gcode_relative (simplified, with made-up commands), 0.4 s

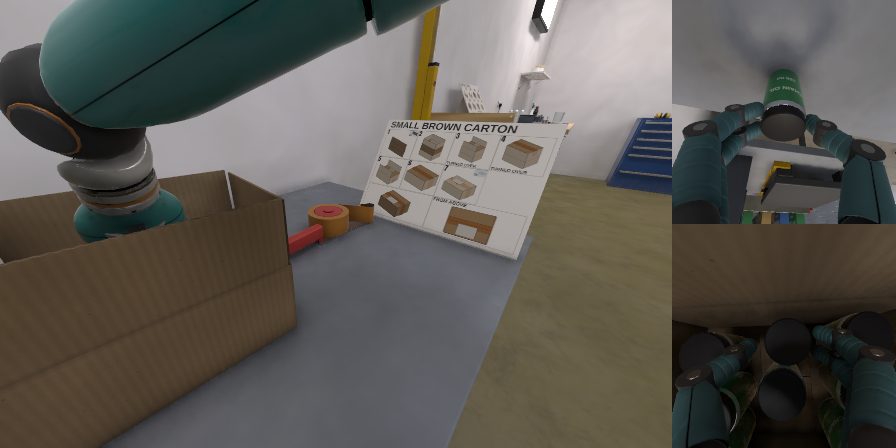R 475 253 869, 38 31 -87, 64 -77 0, 57, tips 0 -37 145, 12 37 146, -12 37 147. L 167 785 867, -27 16 -95, -53 -85 1, 40, tips 0 29 145, 12 -28 146, -12 -28 146. Base. Head 0 26. Camera 200 0 1072, 90 0 -44, 0 -100 0

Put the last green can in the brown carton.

T1 G91 G1 X-0.3 Y-0.5 Z33.3 A0.0 B0.0 C0.0 S59.2
T1 M100 (index) 0.0 -1.3 0.6
T2 G91 G1 X4.7 Y-7.3 Z40.3 A-2.0 B0.6 C1.7 S25.4
T2 M100 (thumb) 0.0 2.3 1.2
T2 M100 (index) 0.0 -1.1 0.4
T2 M100 (middle) 0.0 -1.6 1.0
